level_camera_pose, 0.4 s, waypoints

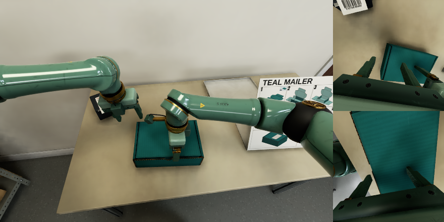R 30 513 267, 0 100 -3, -4 3 100, 96. L -134 439 342, 14 98 10, 99 -15 6, 70. Base. Head 0 50. Camera 610, 0 77 64, 100 0 0
R507628317500600497496503600096 L467610335514598510599485506070 B500500500 E500500

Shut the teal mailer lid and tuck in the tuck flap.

R508629317500600496496504600096
